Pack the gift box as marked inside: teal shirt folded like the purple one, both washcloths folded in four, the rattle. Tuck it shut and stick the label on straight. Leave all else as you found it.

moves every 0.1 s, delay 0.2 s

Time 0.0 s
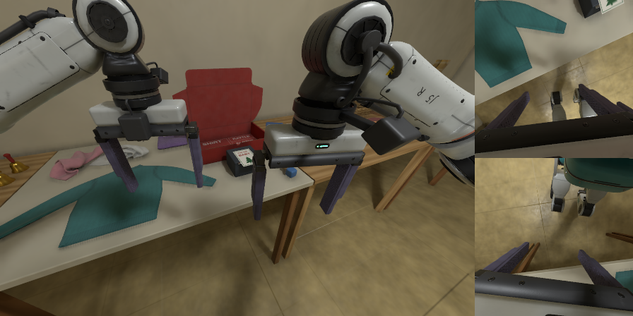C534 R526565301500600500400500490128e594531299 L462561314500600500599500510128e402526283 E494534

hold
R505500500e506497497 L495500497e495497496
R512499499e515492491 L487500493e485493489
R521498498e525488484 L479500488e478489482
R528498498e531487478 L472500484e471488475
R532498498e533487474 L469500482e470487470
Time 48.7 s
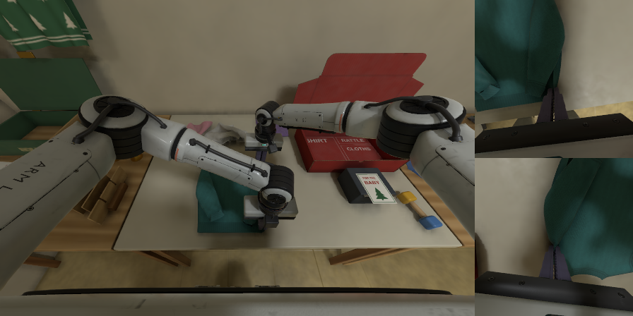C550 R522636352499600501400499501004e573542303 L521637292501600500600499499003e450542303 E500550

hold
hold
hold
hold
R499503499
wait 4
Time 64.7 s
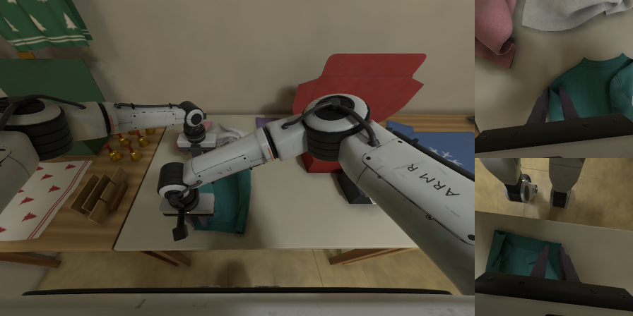C550 R469637294500600500400500501025e538541301 L465637351500600500600500499028e417542300 E500550

R500503500500500501496 L500504500500500500496
hold
hold
hold
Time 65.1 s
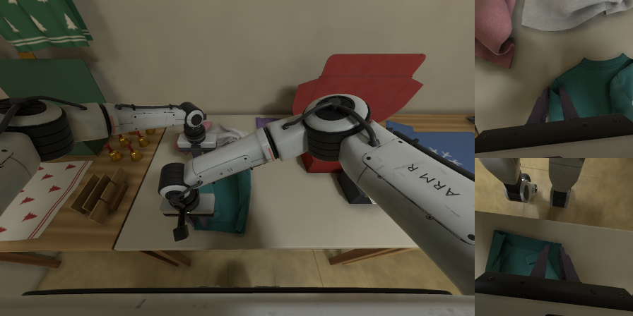C550 R469637294500600501400500501025e538541301 L465637352500600500600500499028e417542301 E500550

hold
R500502500
R500502500500500500496 L499504500500499501496
R501503500
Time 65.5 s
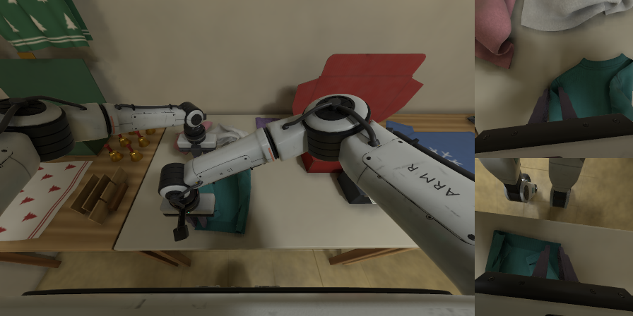C550 R469637294500600500400500501021e538541301 L465637352500600500600500499024e417542301 E500550

R501503500500500500497 L499503500500500501496
R502503500 L500503500
R502503500500500500496 L501504500499500500495
L501504500
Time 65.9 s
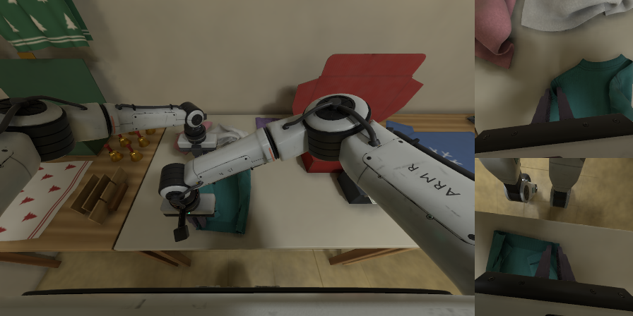C550 R469637294500600501400500501014e538541301 L466637352500600501600500500016e418542301 E500550

R502503500499500500497 L501504500500500501497
L502503500
R502503500500500500497 L502504499500500500497
R503503500 L502504499
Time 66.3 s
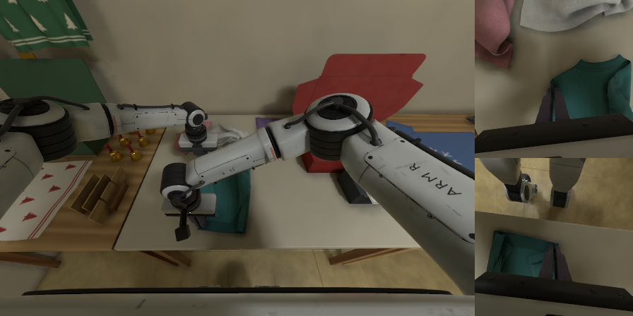C550 R470637294500600500400500501005e539541301 L466637352499600500600501500006e418542301 E500550

R503503500 L502503499
R503503500 L503503499
R503503500 L503504500
R503503500 L502504500
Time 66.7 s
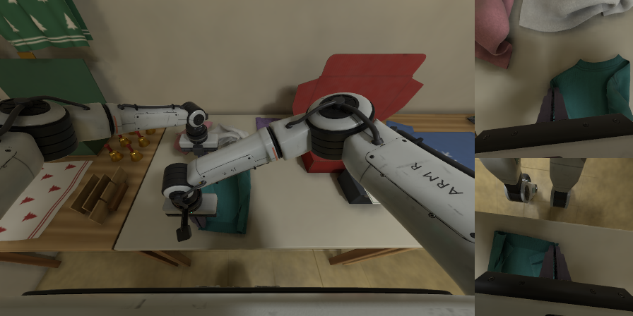C550 R470637294500600500400500501004e540541301 L467637352500600500600500500004e419542301 E500550

R503503500 L502503499
L502503499
hold
hold
